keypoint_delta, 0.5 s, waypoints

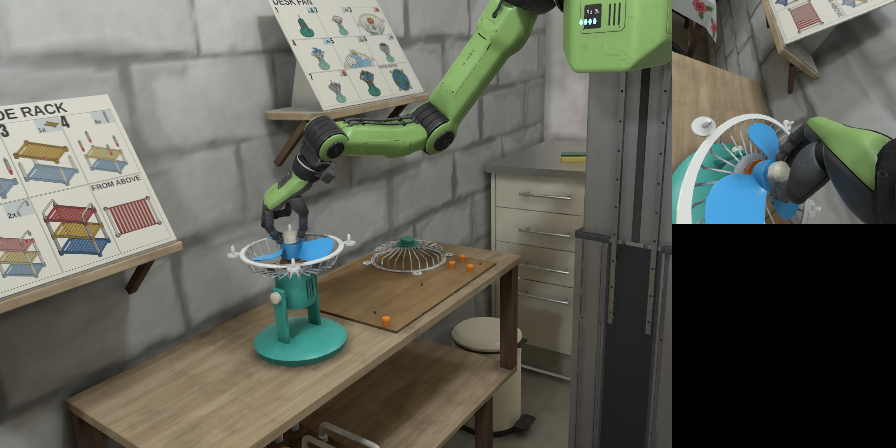R -123 358 1204, 7 95 30, -100 7 -1, 28, tips 15 25 125, 24 68 126, 7 68 126, -10 40 66. Base. Camera 613, -2 27 96, 100 7 0

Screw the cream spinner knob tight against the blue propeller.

R502495547473511389526509434t501519494i498487496m499490496r500501496 B500500500
